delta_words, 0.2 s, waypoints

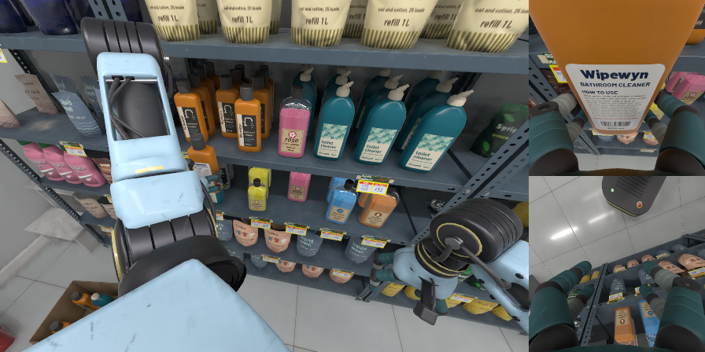R 270 446 143, 1 100 0, -85 1 53, 64, tips 19 -40 131, 19 40 131, -19 40 131, -19 -40 131. L -194 459 501, 15 39 91, 99 0 -16, 71, tips 19 42 131, 19 -45 131, -19 -45 131, -19 43 131. Camera 1487, 0 68 74, 100 0 0

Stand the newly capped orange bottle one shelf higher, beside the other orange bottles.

R up 19 open 1t500500500i500500500m500500500r500500500 L up 21 tipaway 0 close 15t500465492i501552483m501553482r501450483
